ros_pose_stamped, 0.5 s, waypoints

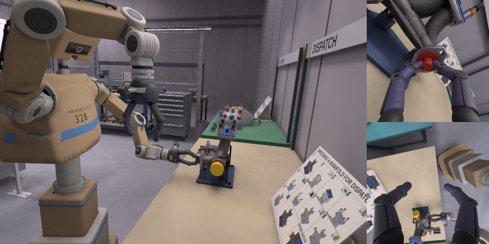R 374 -320 353, 0 0 -100, -87 50 0, 70, tips 0 -43 145, 0 43 146. L 576 108 109, 96 -28 -1, -13 -48 87, 16, tips 0 16 145, 0 -17 146. Base. Camera 463 -914 523, 4 98 -22, 100 -3 4
right_pose: {position: {x: 0.3744, y: -0.3199, z: 0.3534}, orientation: {x: -0.500, y: 0.866, z: 0.002, w: 0.002}}
right_gripper: {position: 0.0697}
right_thumb: {thumb_x: 0.0000, thumb_y: -0.0433, thumb_z: 0.1455}
right_index: {index_x: 0.0000, index_y: 0.0429, index_z: 0.1464}
left_pose: {position: {x: 0.5758, y: 0.1084, z: 0.1087}, orientation: {x: 0.660, y: 0.266, z: 0.552, w: 0.434}}
left_gripper: {position: 0.0156}
left_thumb: {thumb_x: 0.0000, thumb_y: 0.0156, thumb_z: 0.1453}
left_index: {index_x: 0.0000, index_y: -0.0166, index_z: 0.1462}
base: {forward: 0.0000, left: 0.0000, turn_left: 0.000}

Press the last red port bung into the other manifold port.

right_pose: {position: {x: 0.3749, y: -0.3197, z: 0.3531}, orientation: {x: -0.500, y: 0.866, z: 0.002, w: 0.001}}
right_gripper: {position: 0.0699}
right_thumb: {thumb_x: 0.0000, thumb_y: -0.0442, thumb_z: 0.1454}
right_index: {index_x: 0.0000, index_y: 0.0432, index_z: 0.1464}
left_pose: {position: {x: 0.5829, y: 0.1071, z: 0.1086}, orientation: {x: 0.660, y: 0.265, z: 0.552, w: 0.434}}
left_gripper: {position: 0.0009}
left_thumb: {thumb_x: 0.0000, thumb_y: 0.0058, thumb_z: 0.1418}
left_index: {index_x: 0.0000, index_y: -0.0014, index_z: 0.1410}
base: {forward: 0.0000, left: -0.0002, turn_left: 0.000}
